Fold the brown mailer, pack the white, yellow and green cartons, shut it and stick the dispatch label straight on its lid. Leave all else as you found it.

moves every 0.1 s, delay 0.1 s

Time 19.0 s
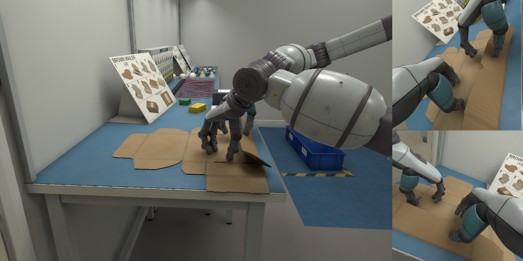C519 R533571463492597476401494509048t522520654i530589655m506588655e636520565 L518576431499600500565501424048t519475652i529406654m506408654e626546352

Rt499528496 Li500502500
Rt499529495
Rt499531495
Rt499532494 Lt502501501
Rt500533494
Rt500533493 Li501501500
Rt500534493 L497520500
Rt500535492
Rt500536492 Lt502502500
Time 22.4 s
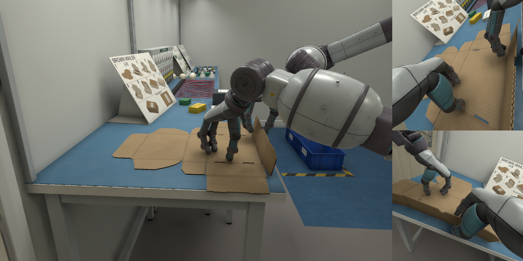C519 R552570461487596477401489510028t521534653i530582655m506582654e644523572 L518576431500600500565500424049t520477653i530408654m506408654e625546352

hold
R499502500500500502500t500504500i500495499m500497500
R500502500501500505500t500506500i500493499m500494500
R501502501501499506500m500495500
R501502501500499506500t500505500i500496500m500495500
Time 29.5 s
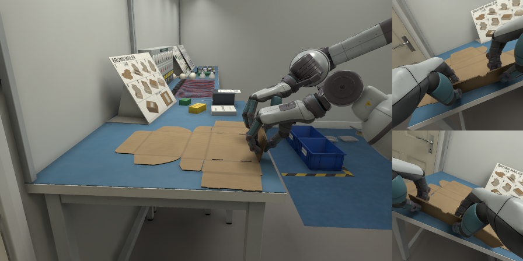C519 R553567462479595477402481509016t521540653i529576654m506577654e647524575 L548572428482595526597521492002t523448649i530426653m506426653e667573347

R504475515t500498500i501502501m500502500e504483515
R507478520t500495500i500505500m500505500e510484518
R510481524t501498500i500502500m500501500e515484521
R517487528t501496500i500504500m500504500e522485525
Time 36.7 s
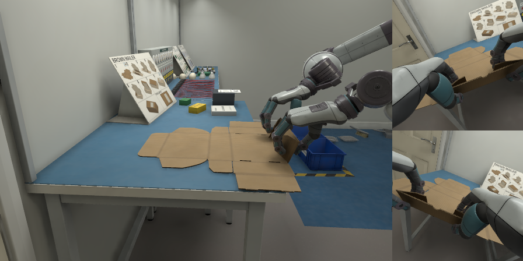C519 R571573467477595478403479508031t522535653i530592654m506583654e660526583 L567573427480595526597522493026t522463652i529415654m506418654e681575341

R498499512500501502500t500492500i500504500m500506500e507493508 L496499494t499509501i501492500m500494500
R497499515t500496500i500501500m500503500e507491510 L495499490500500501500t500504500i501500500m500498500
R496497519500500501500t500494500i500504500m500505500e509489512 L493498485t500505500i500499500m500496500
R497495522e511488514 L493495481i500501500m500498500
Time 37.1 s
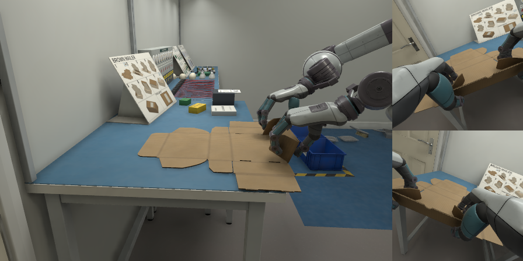C519 R570572473475594478403477508043t521529653i530596655m505588654e663523587 L564572423479594526597524492038t521471653i530411655m506413654e682574338

R497482521t500493500i500506500m500506500e509482515 L494482479t500506500i499497500m500495500
R499469518t500492500i500508500m500508500e506478514 L496469482t500508500i500493500m500493500
R499456509t500493500e499478510 L497457491t500509500i500492500m500491500
R498453500i500502500e491481504 L498454500
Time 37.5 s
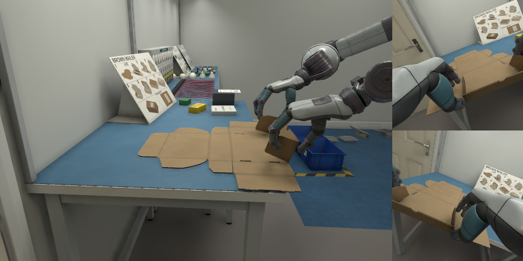C519 R569561480475594478403476508060t521520653i530604655m505597654e666515593 L562561417478594526597524492054t521479653i530404655m506405654e677570333

R498469497e490488500 L499469503
Ri500498500 L500487502
Ri500497500
Ri500497500
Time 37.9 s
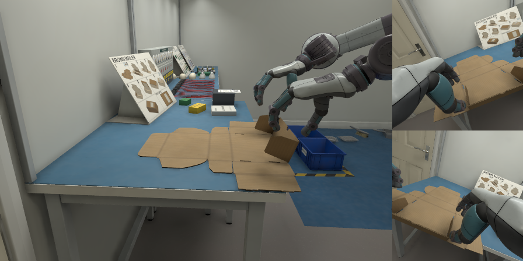C519 R568553479475594478403477508062t521518653i530603655m505598654e663512593 L562553417479594526597524492060t521482653i530402654m506402654e671568333

Ri500497500
R500500500i500497500 Lt500501500i499498500m500501500
Ri500497500 Lt500508502i498491502m500512496
Lt500518501i495484501m501532477
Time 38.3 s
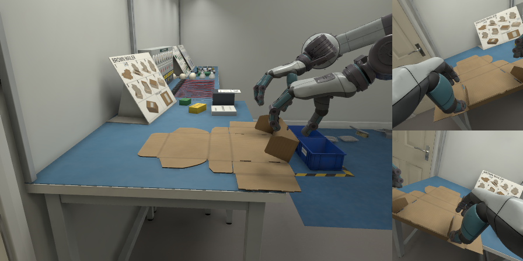C519 R568553479475594478403476508060t521518653i530599655m505598654e663512593 L562553417479594526597524492063t521485654i529398655m506406653e671568333

Lt501521500i493476499m502539454
Lt501523497i494479497m502527450
Lm501510470
Lt500508498m501503489
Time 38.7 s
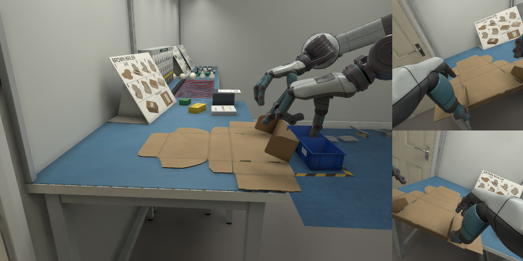C519 R568553479475594478403476508059t521518653i530598655m505598654e663512593 L562553417479594526597524492082t522511652i522372653m508445599e671568333

Lm500501493
Lm500500495
Rt500499500i499502500
Rt500492501i498509501m500489496
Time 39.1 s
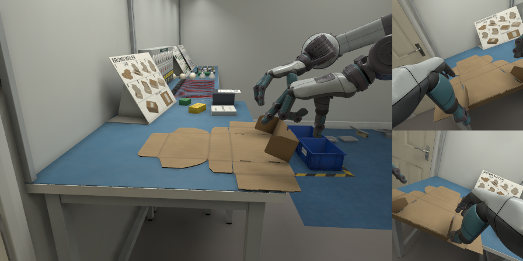C519 R568553479475594478403476508060t521518653i530598655m505598654e663512593 L562553417479594526597524492085t522514652i522371653m508446593e671568333

Rt500481502i495520501m501468476
Rt501477500i494522499m502460453
Rt501478498i494520497m503473449
Rt500486497m502490467
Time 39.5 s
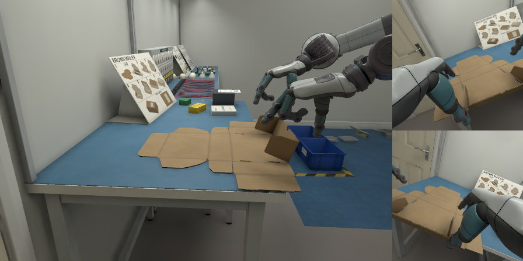C519 R568553479475594478403476508076t522494654i523624654m508556608e663512593 L562553417479594526597524492085t522514652i522371653m508446593e671568333

hold
Rm500499495
Rm500500498
hold
hold
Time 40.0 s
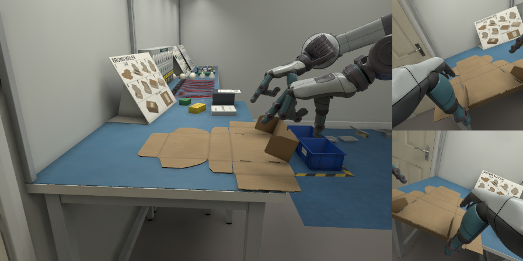C519 R568553479475594478403476508085t521486652i522629653m509554593e663512593 L562553417479594526597524492085t522514652i522371653m508446593e671568333

hold
R499500500501499500500t500503501i499496501 L498500500500501500500t500496501
R495500496503493501500t500502501i500498501 L491500498498508500500i500503501
R491500493505486501500t500504501i500496501 L482500496497515500500t500495502i500506502
R487500491506482501500i500498501 L477500493496518500500t500493501i500509502
R487499490506481501500t500502501i500496501 L476500493496519500500t500491501i500503501m500500499
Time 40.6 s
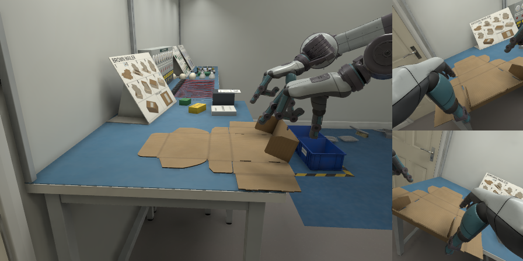C519 R566553478477595480403475495080t521489653i521625654m509554593e661510593 L558553417482595525595524479078t522509653i522375654m508446593e666562328

R488500490506481502500t500504500e489485499 L476499494496519500500t500484501i500509502m500500497
R488499491506481502500t500503501i500496501m500500499 L477499494496519500500t500501499i500501499m501500500
R488500491506481501500t500511502i500487502m500500497 L477500495496519500500t500502499i500504499m500500501
R488500490506482501500t500501500i500498500m499500500 L477500494496519500500t500501499i500504498
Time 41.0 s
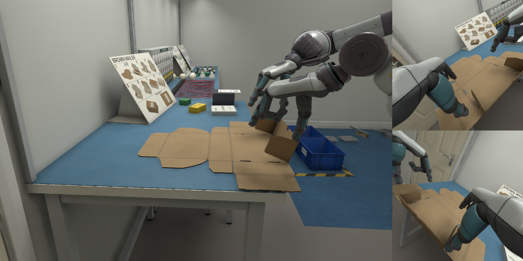C519 R561553474479596483409475467074t521494654i521620655m509555593e656504592 L549553414488597522586521453065t522499654i522383656m509446592e656553323

R488499490506482501500t500501499i500500499m500500501 L477500495497519499500t500493500i500508500
R488499490506481501500t500499498i500502498 L477500494497519499500t500490500i500509500
R487499491506481501500 L478502495496519500500t500490499i500510497
R488500490506481502500t500504500i500496500e481480492 L480504497497518501500t500490495i501510491
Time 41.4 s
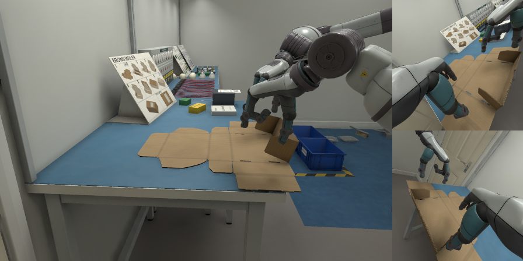C519 R556553470482598487421478443067t521498653i521616655m509555593e649498589 L540553412495598519571517431053t522493653i522392655m508446593e645545323

R488500490506482502500t500506500i500494500 L483507499498516501500t501490488
R489500491506482501500t500506500i500494500 L484509499499515501500t502491487i501504492
R490501490506482501500t500505500i500495500 L485510500499515501500t500499495i501504492
R490502491506481501500t500505500i500496500 L486512500499515501500t500498495
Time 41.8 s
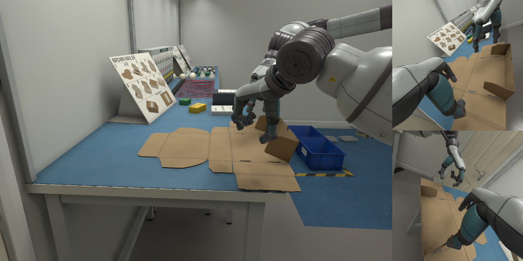C519 R552554466482598492439482423058t522504653i522610654m509555593e642491585 L533556411497598517553516416035t524480641i523403644m508446593e637542327

R491504490507481502500t500502500i500498500 L486512501498515501500t498499497
R491504491507482503500t500507500i500493500m500500499 L486513501498515502500t500498496
R492506490507482503500t500501500i500498500m500500501e483494484 L486512501499514502500
R493507491507482502500t500503500i500498500m500500501 L487513501499514501500
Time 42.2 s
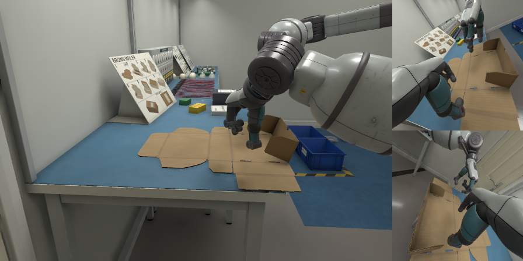C519 R548555463480598496462489408049t521509653i522604655m509555592e634488579 L527562411499599516533515407033t523478637i524405639m508446593e630540333

R494508491508482502500t500503500i500497500m500500499 L486512501499515501500
R495512492507483502500t500507500i500492500m500499496 L487513501498515501500
R495518494506487502500t500502500i499500500m500499500 L486513500498515502500
R496526495504491502500i500503500m500500502 L486511501498514502500
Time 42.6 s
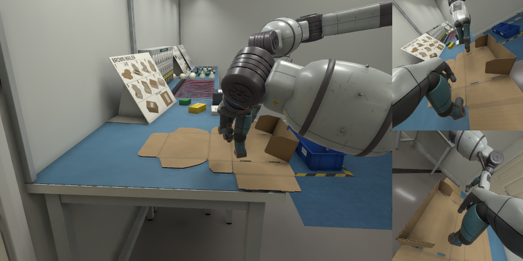C519 R545559459478597501486497401042t521514653i521599655m509554591e629489572 L522567412500599514513514402032t523478637i524405639m508446593e622536341

R498536497e495515490 L486513501498514501500
R499540499e498516493 L487511501498514501500
R500529501 L491507500499509501500
R501512500500500500500
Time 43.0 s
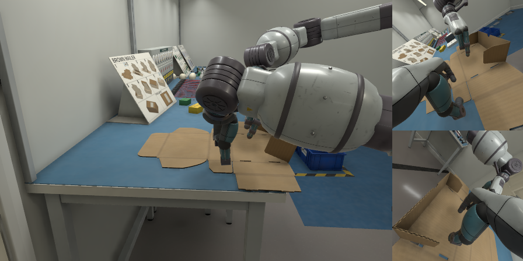C519 R545574458477597502491500400045t522513653i521603655m509554593e627496569 L517572412501599513493513401032t523478637i524405639m508446593e615531349

L501500500499500500500
hold
hold
R499503501
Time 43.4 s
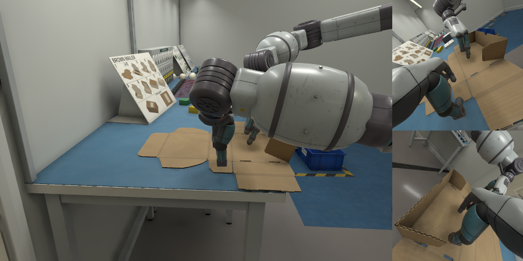C519 R545574458476597502491500400045t522513653i522603655m509554593e627496569 L517572412501599512492512401032t523478637i524405639m508446593e615531349

R499507501
R500510500
R501512499
R500511500
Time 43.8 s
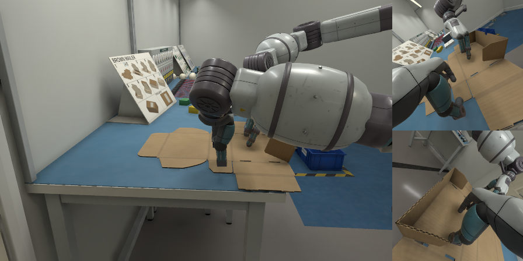C519 R545577458476597502491500400046t521512653i521603655m509554593e627497568 L516572412501599512492512401032t523478637i524405639m508446593e615531350

R500513501
hold
Ri501502500
Rt501502500
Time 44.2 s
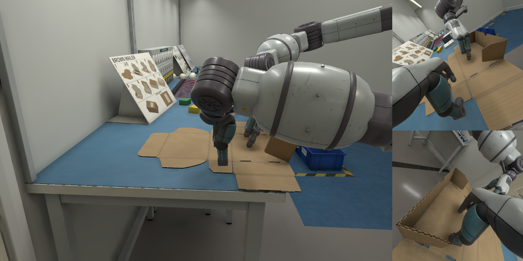C519 R545577458476597502491500400046t520512653i521602654m509554593e628497568 L517572412501599512492512401032t523478637i524405639m508446593e615531350

hold
Rt502502501
Ri501503501 L497503500
R499514501t502502501 L496513499500501500500
Ri502503501 L496523498
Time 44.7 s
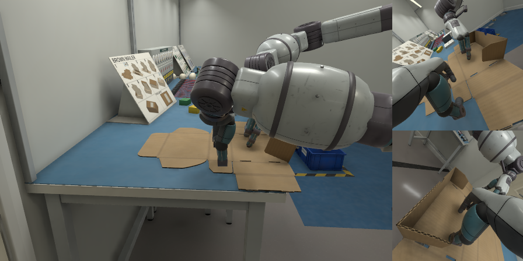C519 R545577458476597502491500400046t520512653i521602654m509554593e627497568 L516573412501599512492512401032t523478637i524405639m508446593e615531350

Rt503503500 L497525499
L497519500
L498512501
Ri502504501 L498508502
